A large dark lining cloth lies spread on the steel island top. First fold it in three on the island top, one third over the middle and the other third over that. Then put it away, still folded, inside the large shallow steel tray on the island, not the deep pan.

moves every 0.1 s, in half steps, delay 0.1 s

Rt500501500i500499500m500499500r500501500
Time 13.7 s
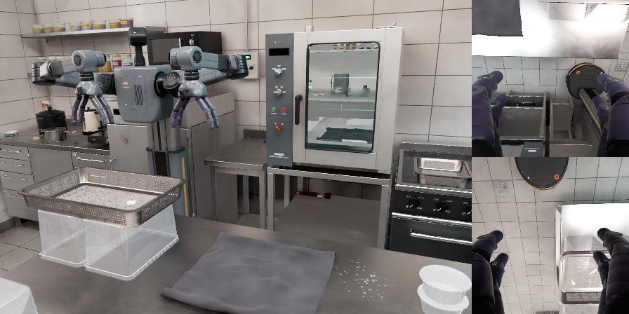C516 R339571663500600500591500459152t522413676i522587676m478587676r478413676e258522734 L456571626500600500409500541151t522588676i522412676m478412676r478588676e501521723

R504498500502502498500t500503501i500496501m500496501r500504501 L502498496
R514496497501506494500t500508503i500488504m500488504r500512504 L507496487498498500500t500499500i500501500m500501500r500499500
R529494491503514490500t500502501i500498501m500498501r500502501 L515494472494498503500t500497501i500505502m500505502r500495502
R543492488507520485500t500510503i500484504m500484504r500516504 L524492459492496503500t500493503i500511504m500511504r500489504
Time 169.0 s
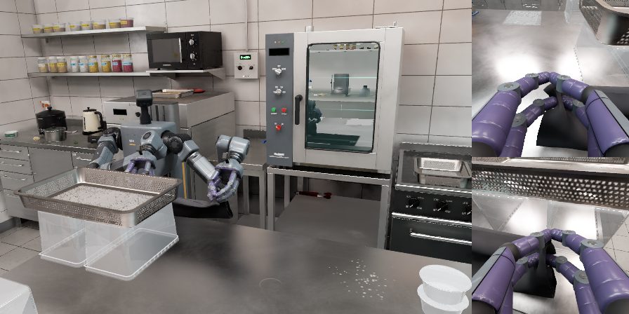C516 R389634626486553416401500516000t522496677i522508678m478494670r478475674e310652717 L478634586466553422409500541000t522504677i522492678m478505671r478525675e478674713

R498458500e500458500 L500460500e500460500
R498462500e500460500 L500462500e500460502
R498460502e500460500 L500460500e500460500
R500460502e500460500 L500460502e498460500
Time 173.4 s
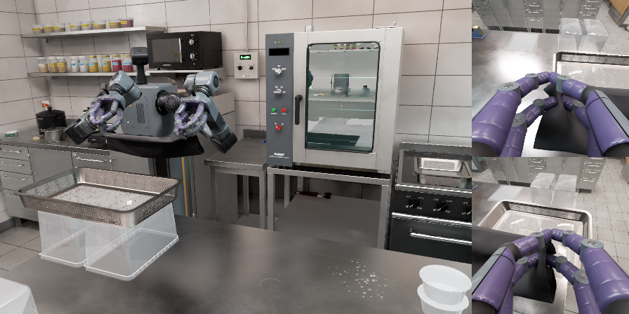C516 R361568618486558420402500517000t522496677i522508678m478494670r478475674e298594717 L450568578471559424407500536000t522504677i522492678m478504671r478525675e482607704

R438494448506500499500e482482498 L436492448506500499500
R445494451506500499500e482478498 L445494453504500500500
R449494457506500499500 L449494457504502500500
R453494459504500498500 L450494459504502500500
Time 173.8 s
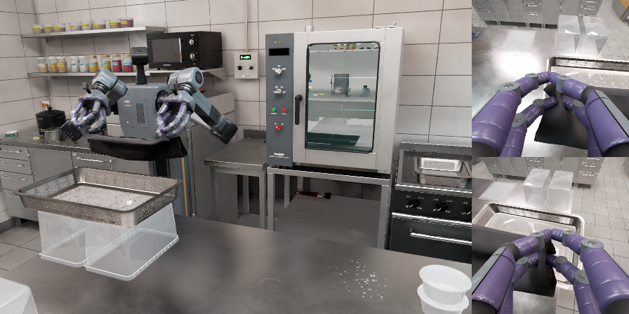C516 R348567607486563424402499518000t522496677i522508678m478495670r478475674e294590717 L437567568473563427406500535000t522504677i522492678m478504671r478525675e483594697

R453496459504500498500 L452494459502500500500e444500445
R451502457506500499500 L447502455504500498500e432510445
R451512455506500499500 L445512453504502498500e437502450
R461528458504500500500 L455526458504500498500
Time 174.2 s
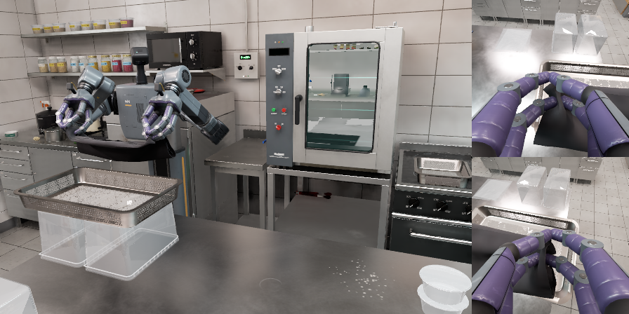C516 R338567598486567427402499518000t522496677i522508678m478495670r478475674e293586716 L426567558473566430407500536000t522504677i522492678m478504671r478525675e472591686

R475546468504500500500 L471544469504500498500
R488558477504500500500 L483556476
R492562479504500500500 L490564479502500500500
R492564479e496518504 L490566479504500500500
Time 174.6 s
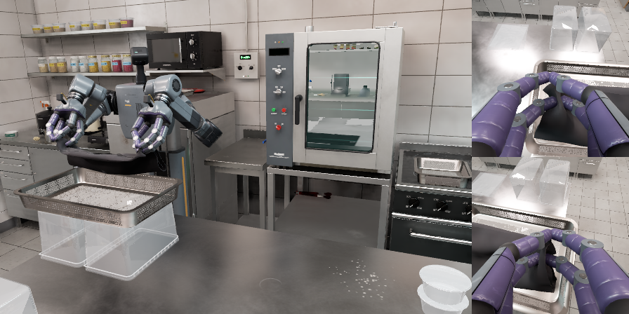C516 R332578591487569429402499518000t522496677i522508678m478495670r478475674e293587717 L420578551474569432407500536000t522504677i522492678m478504671r478525675e465593681

R490564477502500500500 L488564477504500498500
R485558475504500498500 L485556475504500498500
R487548473504498498500 L485548475
R489544473 L487542473502498500500
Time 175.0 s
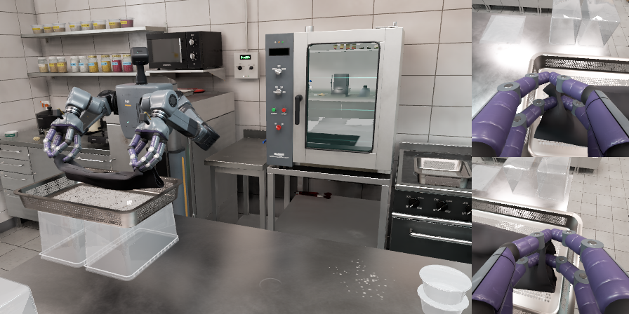C516 R330591585487571431402500518000t522496677i522508678m478495670r478475674e294590717 L417591546474571435407500537000t522504677i522492678m478504671r478525675e461596680

R489542473502500500500 L487542471502498498500
R487542471502500500500 L487540471502500498500
R487540471502500500500 L485540471
R489540473502500500500 L487538473502500500500
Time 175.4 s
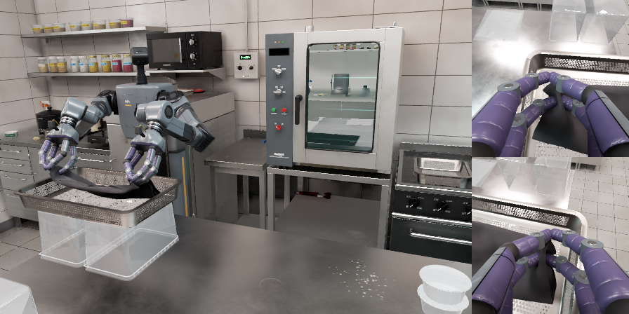C516 R327601579487573433402499518000t522496677i522508678m478495670r478475674e297591717 L414601539475573436407500536000t522504677i522492678m478504671r478525675e455597678

R489536475502500500500e512490495 L487536475e479494488
R490534477 L490532477502500498500
R490528479502500500500 L490532479
R492526483 L490526483
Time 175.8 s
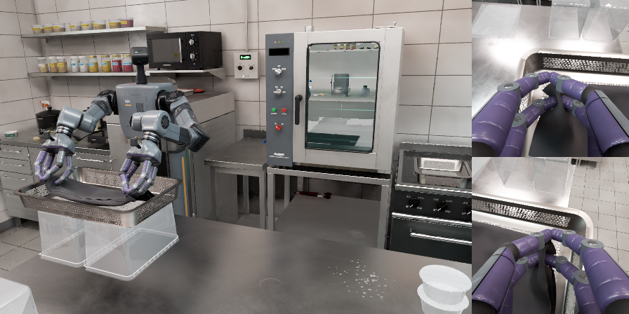C516 R325609573487574434402499518000t522496677i522508678m478495670r478475674e300589716 L412609534475574438407500537000t522504677i522492678m478504671r478525675e450597675

R495516488 L493518489500498500500
R497508494 L495508494
R498502500
L500498502
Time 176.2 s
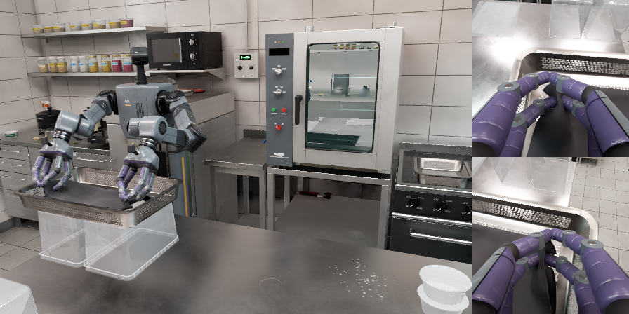C516 R324612570488575435402499518000t522496677i522508678m478495670r478475674e303587715 L410612531476574438407500536000t522504677i522492678m478504671r478525675e447596674

hold
hold
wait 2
L502498500
R500498500
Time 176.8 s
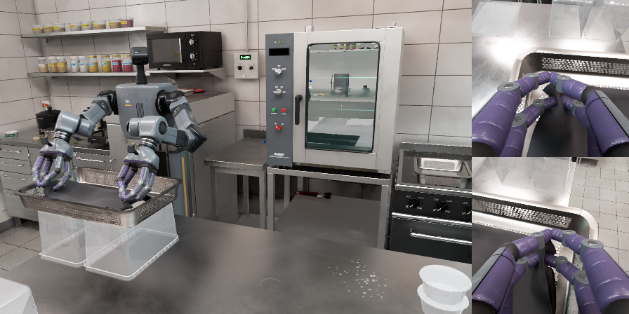C516 R324612571488574434402499518000t522496677i522508678m478495670r478475674e303588715 L410612531476574437407500536000t522504677i522492678m478504671r478525675e447597674

hold
hold
hold
R500500502 Lt500475486i500539477m500521487r500470488
L500500502t500471482i500544471m500526482r500465484
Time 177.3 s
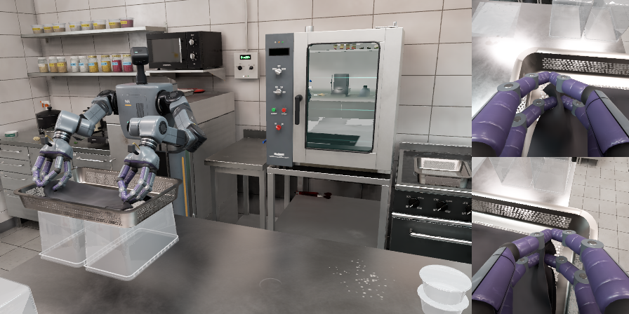C516 R324612570488574434402499518000t522496677i522508678m478495670r478475674e303587715 L411612531476574437407500536000t522504677i522492678m478504671r478525675e447596674

Lt500470481i500545469m500527480r500463482
Lt500469481i500546469m500528480
hold
hold
Lr500462482
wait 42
Li500545469
R500500500t500527484i500459474m500478485r500532487 Lt500473484i500541474m500523484r500465485
Rt500512492i500477487m500494496r500524494 L498500500t500488492i500523487m500507495r500474493
Rt500497498i500498496m500512504r500515500 Lt500503498i500502496m500489503r500484500
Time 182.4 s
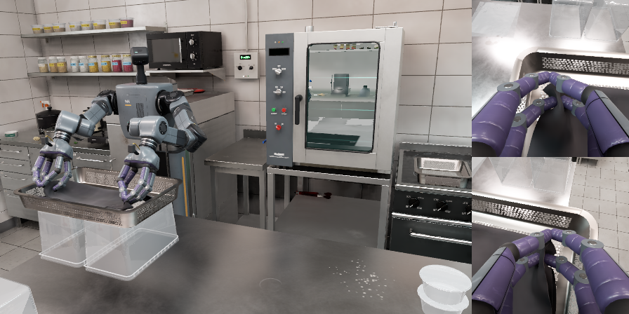C516 R324612571488574434402499518000t522496677i522508678m478495670r478475674e303588715 L411612531476574437407500536000t522504677i522492678m478504671r478525675e447597674

Rt500492499i500504498m500516505r500511501 L500500500t500508499i500495498m500485504r500489501
Rt500494500i500505499m500515504r500510500 Lt500506500i500495499m500487503r500490500
Rt500497500i500503500m500510502r500509500 Lt500503501i500497500m500491502r500491499
R500500502t500497500i500504500m500506500r500503500 Lt500503500i500496500m500492501r500496499
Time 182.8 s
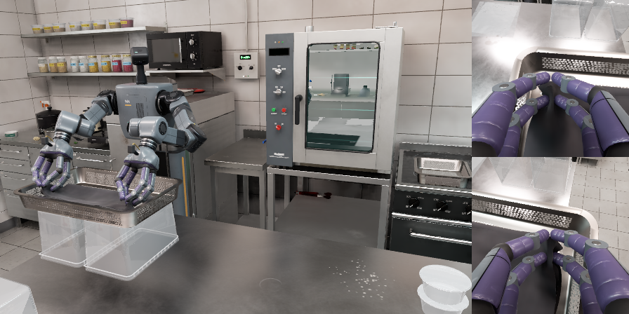C516 R324613570488574434402499518003t522489676i522510676m478511676r478486676e303588715 L411613531476574437407500536003t522511676i522489676m478489676r478515677e447597674

R500502502m500502500r500498500 L500500502m500497500r500501499
Rm500499500r500496500 Lm500501500r500503500
Rt500499500m500499500r500496500 Lt500501500r500504500
R500500500t500497500i500503500m500501500r500496500 L498500500t500503500i500497500m500500499r500504500
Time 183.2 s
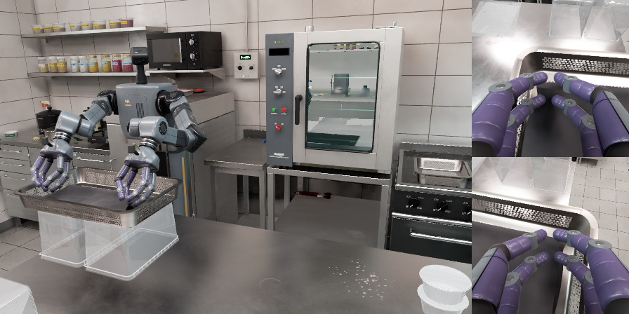C516 R324613571488574434402499518009t522486676i522514676m478516676r478487676e303588715 L411613531476574437407500536009t522514676i522486676m478483676r478512676e447597674

Rt500499500i500501500m500501500r500498500 L498502500t500501500i500499500m500500499r500502500
R500502500t500496500i500504500m500504500r500496500 Lt500504500i500496500m500496500r500505500
L500502502
Rr500497500 Lr500503500
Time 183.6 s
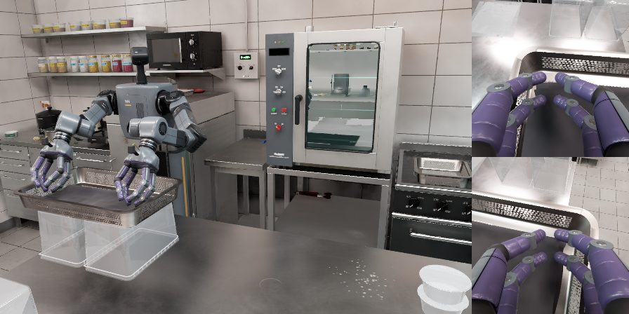C516 R324613571488574434402499518014t522484676i522516676m478516676r478484676e303588715 L411613531476574437407500536014t522516676i522484676m478483676r478516676e447597674

hold
R500500500t500498500i500503500m500502500r500497500 Lt500502500i500498500m500498500r500502500
Rt500499500i500502500m500501500r500499500 L498500500t500501500i500499500m500499500r500501500
Rt500498500i500503500m500502500r500498500 Lt500502500i500498500m500498500r500502500
R500496502i500501500 L498496500m500499500
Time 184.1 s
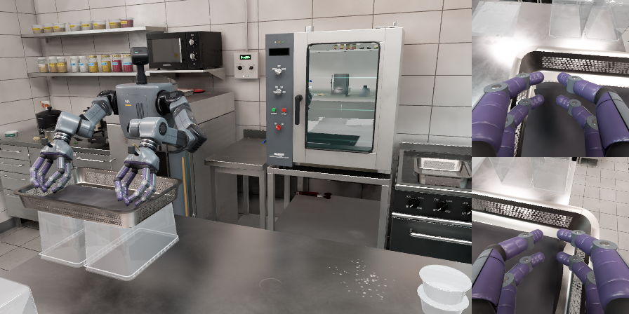C516 R324613570488574434402499518022t522480676i522520676m478520676r478480676e303588715 L410613531476574437407500536021t522520676i522480676m478480676r478520676e447597674

R500484502t500498500i500502500m500502500r500498500 L500484502t500502500i500498500m500498500r500502500
R500472504i500501500 L502470504
R503460506t500498500i500502500m500502500r500498500 L503458506t500502500i500498500m500498500r500502500
R503452506i500501500 L501452506t500501500
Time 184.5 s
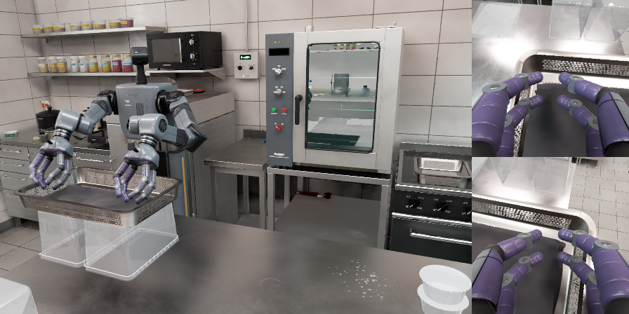C516 R324609571488574434402499518025t522478676i522522676m478522676r478478676e303587715 L411609532476574437407500536025t522522676i522478676m478478676r478522676e447596674

R503444510i500501500 L503446510t500501500
R506442519500498500500e482486500 L508442519i500499500r500501500
R511440533 L517438532
R515434547498498500500t500499500i500501500m500501500r500499500 L523434544498502500500t500501500i500499500m500499500r500501500e541492512
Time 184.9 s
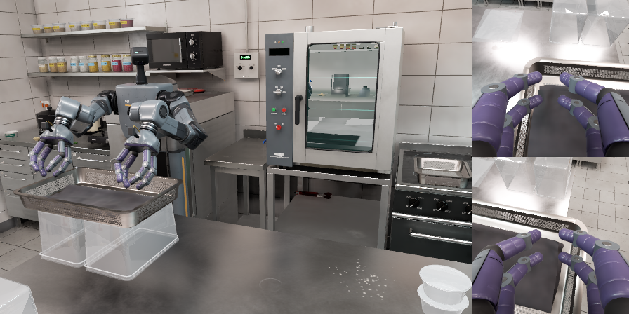C516 R326597574488574434401499517027t522477676i522523676m478523676r478477676e301584714 L412597535476574437407500536027t522523676i522477676m478477676r478523676e448593673

R522434558 L528434555e553496523
R523438566498498500500i500501500m500501500r500499500 L533440563498500502500i500499500
R528448572498498500500t500499500i500502500m500502500r500498500 L535450569498500502500t500502500i500498500m500498500r500502500
R528460578498500500500i500501500m500501500r500499500e475522511 L540458572t500501500i500499500m500499500r500501500
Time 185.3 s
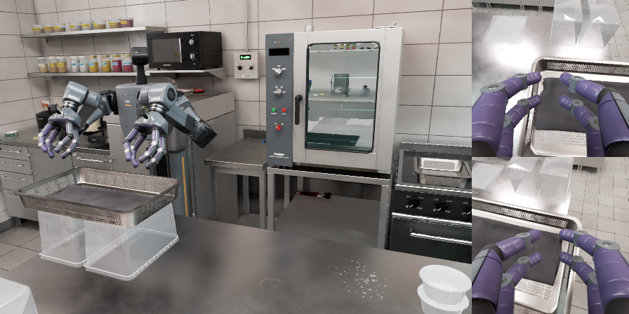C516 R331584587489573432401500515029t522476676i522524676m478524676r478476676e295586716 L419584547476572435407500536029t522524676i522476676m478476676r478524676e458593677

R528464578498500500500t500498500i500502500m500502500r500498500e479520510 L540464574498500502500t500502500i500498500m500498500r500502500
R528468576498498500500t500499500i500501500r500499500e483518510 L538468573t500501500i500499500r500501500
R524474562t500498500i500502500m500502500r500498500e491512507 L530474559500502502500t500502500i500498500m500498500r500502500
R517484545e496506502 L520482542t500501500
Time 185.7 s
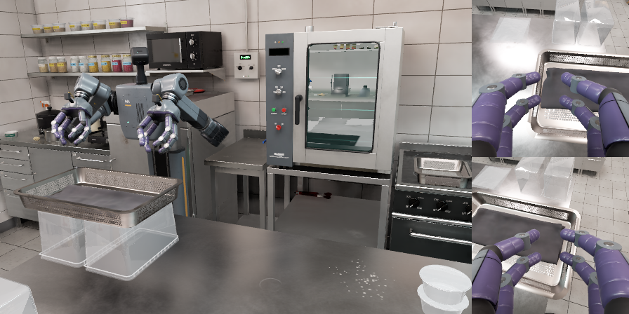C516 R337576603490570430401500514033t522474676i522526676m478526676r478474676e290591719 L427576562475571434406500535033t522526676i522474676m478474676r478526676e472594686

R506492523 L510492523
hold
R500500498 L500502498500500500500
hold
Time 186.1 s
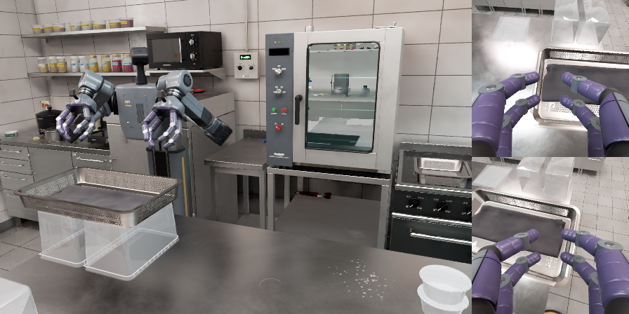C516 R338574608490571430401500514035t522473676i522527676m478527676r478473676e289592719 L429574567474571434407500536035t522527676i522473676m478473676r478527676e476594690

hold
hold
hold
R500500502 L498500502
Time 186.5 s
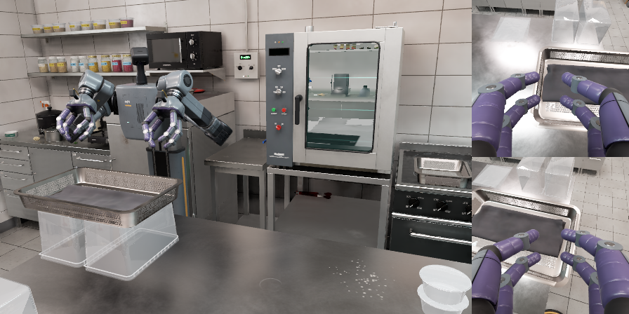C516 R339574608490571430401500514035t522473676i522527676m478527676r478473676e289592719 L429574567474570434407500536035t522527676i522473676m478473676r478527676e476594690

hold
hold
hold
hold
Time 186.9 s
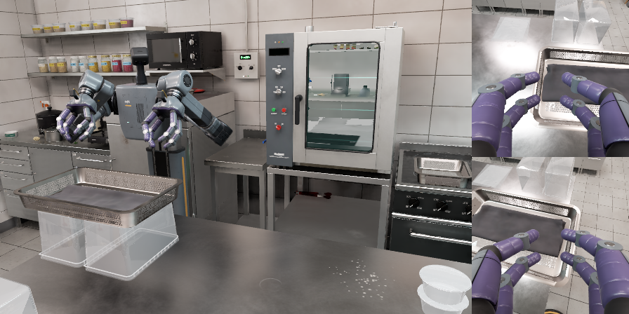C516 R339574608490571430401500514035t522473676i522527676m478527676r478473676e289592719 L429574567474571434407500536035t522527676i522473676m478473676r478527676e476594690

hold
hold
hold
hold
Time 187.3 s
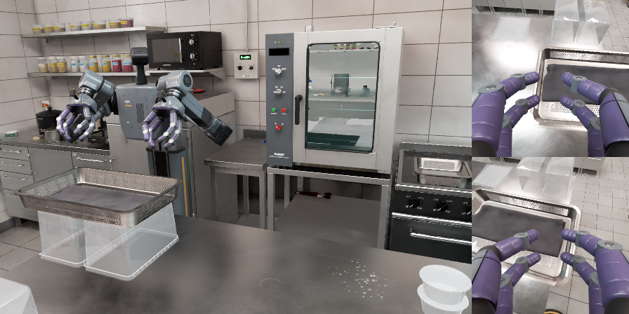C516 R339574608490571431401500514035t522473676i522527676m478527676r478473676e289592719 L429574567474571434407500536035t522527676i522473676m478473676r478527676e476594690

hold
hold
hold
hold
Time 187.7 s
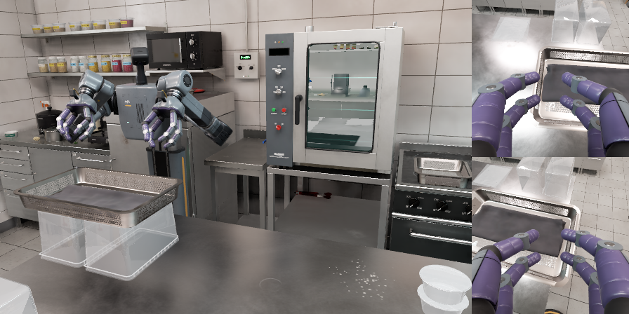C516 R339574608490571431401500514035t522473676i522527676m478527676r478473676e289592719 L429574567474571434407500536035t522527676i522473676m478473676r478527676e476594690

done
